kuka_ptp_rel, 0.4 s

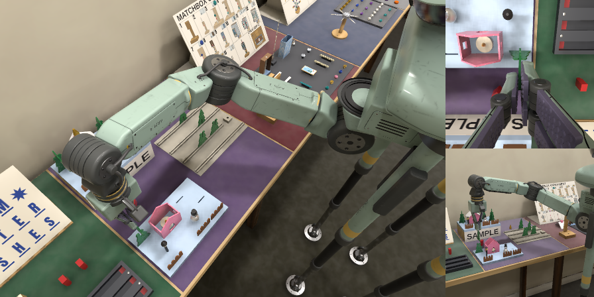R joints -10 105 -80 74 -78 103 -81, 614 442 170, 0 0 -100, 21 98 0, 2. Torso joints 614. Base. Camera 305 590 827, 25 -52 -82, -90 -44 0

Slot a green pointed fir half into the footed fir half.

PTP_REL {A1 0.01, A2 -0.52, A3 -0.45, A4 0.38, A5 -0.33, A6 -0.45, A7 0.01}
GRIP(0.0)
